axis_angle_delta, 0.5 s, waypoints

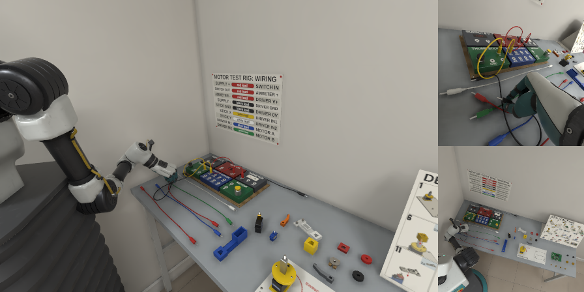R 426 -345 32, 23 -5 -97, -20 -98 0, 1, tips 15 33 125, 16 54 126, 6 44 65, -9 41 58, -21 39 53. Base. Camera -459 -511 580, 91 -7 -41, -11 -99 -7

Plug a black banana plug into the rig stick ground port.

position: 0.0 -0.1 0.7; gripper: 0.0; thumb: 0.1 1.3 -0.3; index: 0.2 -1.2 -0.4; middle: 0.0 0.2 -0.3; ring: -0.1 0.3 -0.2; little: 0.0 0.2 -0.2
base: 0.0 0.0 0.0
